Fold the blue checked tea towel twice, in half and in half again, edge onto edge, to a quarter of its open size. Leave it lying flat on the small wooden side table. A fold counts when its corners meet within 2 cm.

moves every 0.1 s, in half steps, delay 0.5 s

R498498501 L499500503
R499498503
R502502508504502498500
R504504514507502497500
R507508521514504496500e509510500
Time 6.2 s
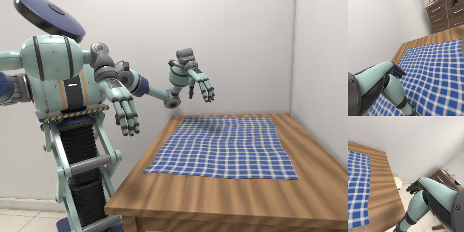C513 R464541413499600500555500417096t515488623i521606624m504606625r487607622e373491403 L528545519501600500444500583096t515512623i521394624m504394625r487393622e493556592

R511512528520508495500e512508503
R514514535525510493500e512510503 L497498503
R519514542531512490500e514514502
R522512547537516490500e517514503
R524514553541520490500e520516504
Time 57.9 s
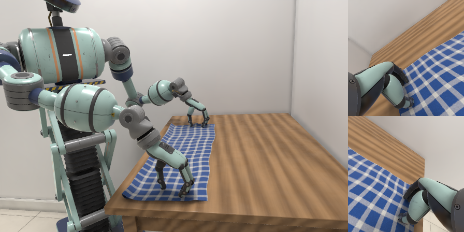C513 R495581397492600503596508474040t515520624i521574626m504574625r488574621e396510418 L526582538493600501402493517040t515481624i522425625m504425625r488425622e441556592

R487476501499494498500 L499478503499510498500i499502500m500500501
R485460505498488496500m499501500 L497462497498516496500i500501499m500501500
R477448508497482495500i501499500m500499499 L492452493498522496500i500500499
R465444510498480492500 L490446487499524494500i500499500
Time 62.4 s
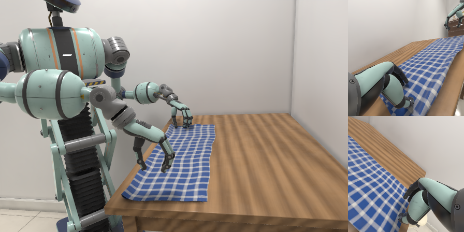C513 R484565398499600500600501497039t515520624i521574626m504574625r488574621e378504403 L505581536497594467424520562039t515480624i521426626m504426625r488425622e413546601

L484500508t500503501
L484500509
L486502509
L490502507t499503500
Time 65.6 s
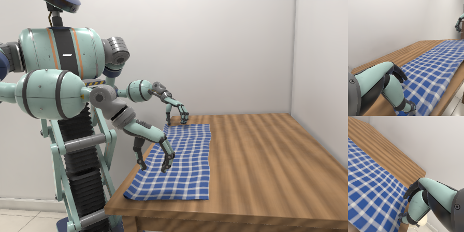C513 R484565398499600500600501497039t515520624i521574626m504574625r488574621e378504403 L500577541499593463413518547066t515493624i521413626m504413625r487412622e402542599

L511508510496480506500
L505508506497484503500
L500506504497490503500e515514489
L498502501499496503500
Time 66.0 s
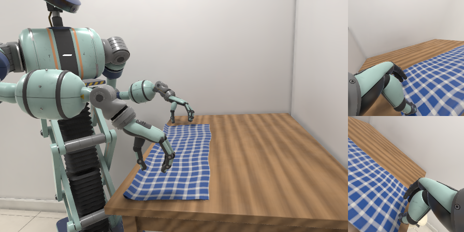C513 R484565398499600500600501497039t515520624i521574626m504574625r488574621e378504403 L507576544500591459404513527070t515496624i521411626m504411625r487410622e405547596

hold
L499500503
hold
Lm500491500r500491500
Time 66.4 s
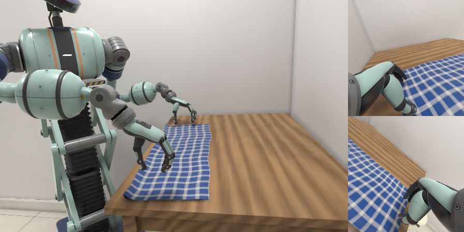C513 R484565398499600500600501497039t515520624i521574626m504574625r488574621e378504403 L510577545502590457401509514070t515496624i521411626m504411625r487410622e405551592

Lm500483499r500490500
Lm500483499r500491500
Lm500486498r500493500
Lm500490499r500494500
Lm500492499r500495500
hold
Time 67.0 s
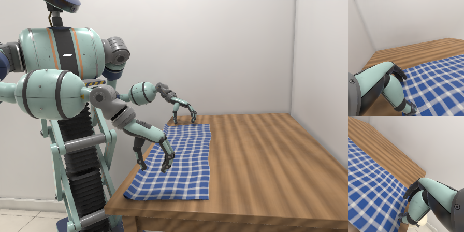C513 R484565398499600500600501497039t515520624i521574626m504574625r488574621e378504403 L510578545502590456401508512071t515496624i521411626m504408626r487408622e405550592

hold
hold
hold
L499504503
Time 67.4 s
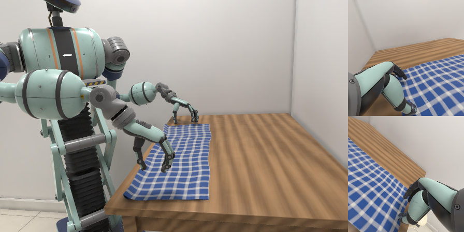C513 R484565398499600500600501497039t515520624i521574626m504574625r488574621e378504403 L510578545502590456401508512081t515496624i521411626m504388624r487396622e405550592

L503512505498498496500
L503516507
L501516506
L499514503
L499512503
L499510503
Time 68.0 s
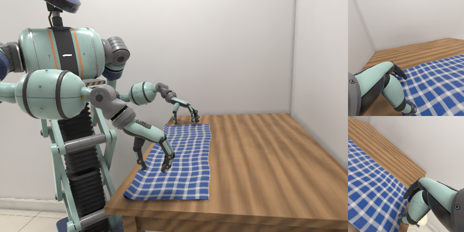C513 R484565398499600500600501497039t515520624i521574626m504574625r488574621e378504403 L510578545502590456401508512083t515496624i521411626m504384624r487393622e405550592

hold
L498506501
hold
L498504501
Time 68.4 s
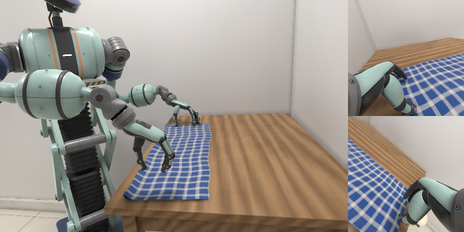C513 R484565398499600500600501497039t515520624i521574626m504574625r488574621e378504403 L511581546504590456401510511084t515496624i521411626m504384624r487393622e404551591

hold
hold
hold
hold
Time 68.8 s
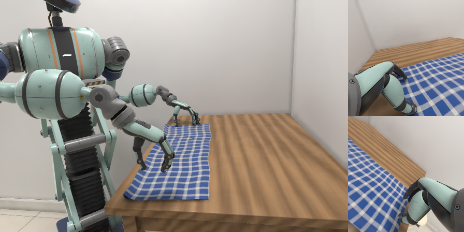C513 R484565398499600500600501497039t515520624i521574626m504574625r488574621e378504403 L511582546503590456401509511084t516496624i521411626m504384624r487393622e405551591

L498504501501500502500
hold
hold
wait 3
L499506503
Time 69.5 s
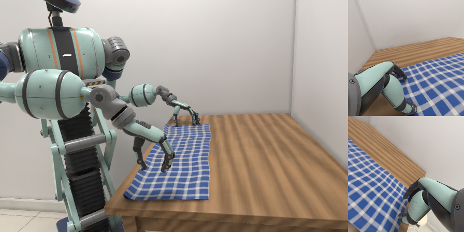C513 R484565398499600500600501497039t515520624i521574626m504574625r488574621e378504403 L511582546503590456401508512083t516496624i521411626m504384624r487393622e405551591

hold
hold
L498504501501500502500
L498504501500500504500
L498504501500500504500
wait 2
L499506503
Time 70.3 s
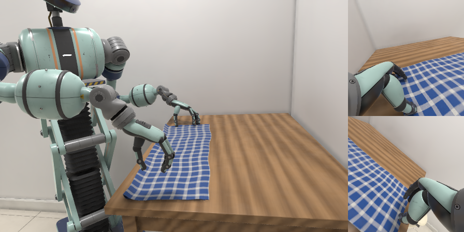C513 R484565398499600500600501497039t515520624i521574626m504574625r488574621e378504403 L511582546502590456401508512084t516496624i521411626m504384624r488393622e405551591

hold
hold
Lt499504500
Lt497510500
hold
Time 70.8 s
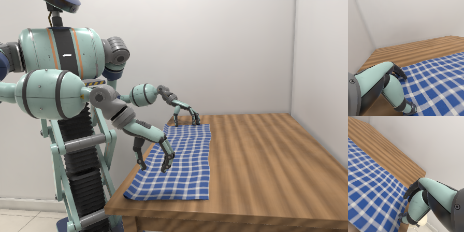C513 R484565398499600500600501497039t515520624i521574626m504574625r488574621e378504403 L511582546501590457401507511084t515496624i521411626m504384624r488393621e406551592

Lt497511499
Lt497511498
hold
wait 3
L499502503501500511500
